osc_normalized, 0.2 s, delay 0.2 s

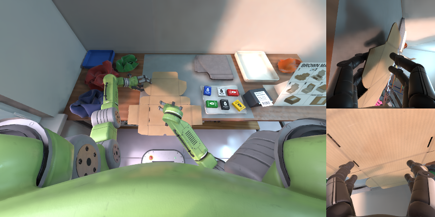R 428 -47 69, 59 -2 -81, 23 96 15, 121, tips 18 -69 147, 18 69 147, -18 68 147, -18 -68 147. L 627 113 63, 30 -83 -47, 16 -44 88, 40, tips 18 28 147, 18 -28 146, -18 -28 147, -18 28 147. Base. Head 0 64. Camera 95 1 738, 44 0 -90, 0 -100 0

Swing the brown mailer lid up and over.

[-0.018, 0.085, -0.026, -0.103, -0.095, 0.139, -0.81, 0.000, 0.015, 0.001, 0.000, -0.023, 0.005, 0.000, -0.022, 0.006, 0.000, 0.019, 0.006, 0.000, 0.000, 0.000, 0.000, 0.000, 0.000, 0.37, 0.000, 0.000, 0.000, 0.000, 0.000, 0.000, 0.000, 0.006, 0.000, 0.000, 0.000, 0.000, 0.000, 0.000, 0.000, 0.000, 0.000]
